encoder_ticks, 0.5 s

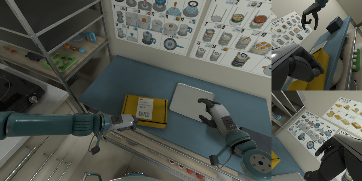R joints -8 75 -46 135 -66 -52 115, 372 -260 173, 69 15 -71, 69 14 71, 32, tips 15 14 124, 15 79 125, 7 43 74. L joints 57 43 -101 113 10 -13 42, 338 13 71, 13 -37 -92, -30 87 -39, 0, tips 13 -50 121, 21 -46 123, 5 -50 124. Torso joints 392. Base. Head 0 52. Camera 117 0 621, 62 0 -79, 0 -100 0
1952,2906,1526,3584,1301,1461,3357,32,15,14,124,15,79,125,7,43,74,2693,2542,899,3336,2161,1898,2526,0,13,-50,121,21,-46,123,5,-50,124,392,0,0,2048,2048,2640

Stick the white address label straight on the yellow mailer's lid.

1952,2906,1526,3584,1301,1460,3356,32,15,14,124,15,79,125,7,43,74,2686,2503,894,3242,2165,1953,2521,0,20,-77,103,18,-26,112,5,-38,118,392,0,0,2048,2050,2640
